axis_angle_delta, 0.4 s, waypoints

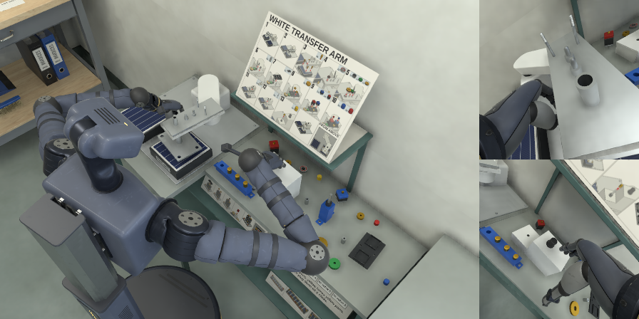R 460 -220 950, 0 0 -100, 100 0 0, 96, tips 15 -12 123, 21 106 124, 4 106 125, -13 107 122, -28 104 102. L 552 234 852, -1 -18 -98, -97 23 -3, 10, tips 15 -34 125, 24 -58 125, 6 -60 125, -10 -43 56, -22 -42 51. Base. Camera -285 -642 2101, 51 36 -78, 55 -83 -2

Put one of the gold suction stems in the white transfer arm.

right position: 0.0 0.0 0.0
left position: 0.1 1.2 2.4; gripper: 1.4; thumb: 0.0 0.1 0.0; index: 0.0 -0.1 -0.1; middle: 0.0 -0.2 -0.1; ring: 0.0 0.1 0.0; little: 0.1 0.1 0.0
base: 0.0 0.0 0.0
